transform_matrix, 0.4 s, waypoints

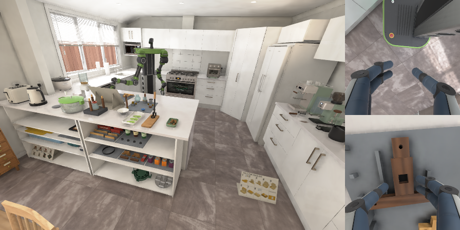R 195 -767 940, 0 0 -100, -63 78 0, 58, tips 0 -39 145, 12 36 147, -12 36 146. L 36 218 762, 0 0 -100, -100 0 0, 40, tips 0 29 145, 12 -28 146, -12 -28 146. Base. Camera 2449 -1266 1675, -73 53 -44, 57 82 4
right matrix: -0.778 -0.628 0.004 0.195 -0.628 0.778 0.000 -0.767 -0.004 -0.003 -1.000 0.940; gripper: 0.058; thumb: 0.000 -0.039 0.145; index: 0.012 0.036 0.147; middle: -0.012 0.036 0.146
left matrix: 0.002 -1.000 -0.001 0.036 -1.000 -0.002 0.004 0.218 -0.004 0.001 -1.000 0.762; gripper: 0.040; thumb: 0.000 0.029 0.145; index: 0.012 -0.028 0.146; middle: -0.012 -0.028 0.146
base: 0.000 0.000 0.000

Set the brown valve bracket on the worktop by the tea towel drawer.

right matrix: -0.782 -0.618 0.086 0.191 -0.622 0.782 -0.035 -0.765 -0.045 -0.081 -0.996 0.936; gripper: 0.057; thumb: 0.000 -0.038 0.146
left matrix: 0.003 -1.000 -0.001 0.036 -1.000 -0.003 0.004 0.218 -0.004 0.001 -1.000 0.762; index: 0.012 -0.027 0.147; middle: -0.012 -0.027 0.147
